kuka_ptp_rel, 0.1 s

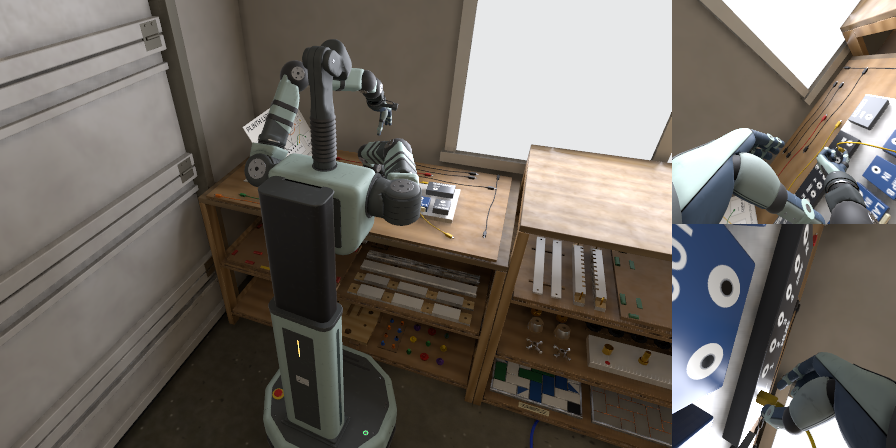R joints 93 -17 49 50 57 33 -64, 661 -16 83, 40 -67 -62, 86 51 1, 14, tips 13 21 104, 13 58 105, 6 37 62, -9 34 55. L joints 145 2 50 85 52 -21 -6, 562 22 338, 0 0 -100, -100 0 0, 81, tips 13 10 103, 18 -89 104, 3 -89 105, -11 -90 102. Torso joints 731. Base. Camera -867 -504 996, 72 37 -58, 44 -90 -3

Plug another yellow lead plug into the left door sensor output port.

R: PTP_REL {A1 1.30, A2 0.00, A3 1.03, A4 1.66, A5 1.53, A6 -0.03, A7 1.19}
R: GRIP(14.4)
